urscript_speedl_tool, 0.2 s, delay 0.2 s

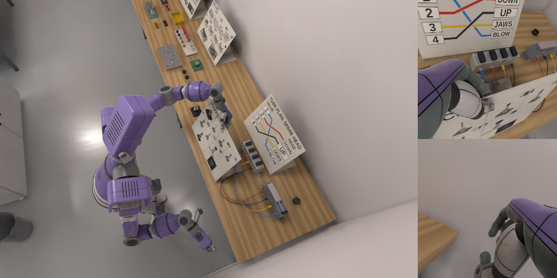R 52 1434 94, 47 84 -26, 42 -47 -78, 16, tips 17 25 107, 17 69 108, 6 44 74, -10 40 66. L 103 1245 707, -27 62 -74, -82 -55 -17, 0, tips 17 -51 122, 22 -64 124, 5 -63 123, -12 -61 120. Base. Camera 1514, 2 89 45, 100 -2 0

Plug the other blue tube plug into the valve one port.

speedl(in_tool([0.000, 0.000, 0.000, 0.00, 0.00, 0.00]), a=5) # right
rq_move(210) # right
set_thumb([0.000, 0.000, 0.000]) # right
set_index([0.000, 0.000, 0.000]) # right
set_middle([0.000, 0.000, 0.000]) # right
set_ring([0.000, 0.000, 0.000]) # right
speedl(in_tool([0.065, -0.030, 0.034, -0.06, -0.05, 0.03]), a=5) # left
rq_move(255) # left
set_thumb([0.000, 0.000, 0.000]) # left
set_index([0.000, 0.000, 0.000]) # left
set_middle([0.000, 0.000, 0.000]) # left
set_ring([0.000, 0.000, 0.000]) # left
set_base([0.000, 0.000, 0.00])
